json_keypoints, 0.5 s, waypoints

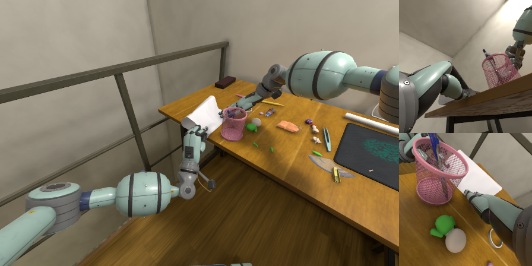R 677 -220 738, -5 -12 -99, 43 90 -13, 32, tips 55 104 74, 27 143 97, 5 158 96, -17 145 97. L 600 -47 759, 89 -45 -7, -19 -22 -96, 0, tips 13 -40 125, 17 -52 126, 6 -44 70, -10 -40 63. Camera 130 -4 1124, 78 -3 -62, -4 -100 0
{"right": {"points": [682.9, -206.0, 857.0, 666.0, -243.1, 741.2, 688.2, -196.9, 734.7], "thumb": [55.2, 104.0, 74.0], "index": [26.7, 143.4, 96.8], "middle": [4.7, 158.1, 95.9], "ring": [-17.4, 144.9, 97.5]}, "left": {"points": [493.0, 7.2, 767.3, 598.1, -48.8, 749.4, 601.8, -44.4, 768.5], "thumb": [12.6, -39.9, 125.3], "index": [17.1, -51.9, 125.8], "middle": [6.2, -44.0, 69.9], "ring": [-10.2, -40.5, 62.8]}}

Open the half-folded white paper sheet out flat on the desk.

{"right": {"points": [684.6, -203.5, 849.9, 668.7, -236.6, 734.2, 684.0, -204.4, 728.5], "thumb": [56.1, 103.6, 74.0], "index": [26.9, 143.0, 97.1], "middle": [4.0, 142.9, 112.2], "ring": [-17.3, 143.9, 98.4]}, "left": {"points": [494.2, 6.3, 766.6, 599.2, -49.8, 748.8, 603.0, -45.3, 767.9], "thumb": [15.1, -37.8, 124.3], "index": [16.1, -55.4, 125.8], "middle": [6.2, -43.9, 71.9], "ring": [-10.2, -40.4, 63.2]}}
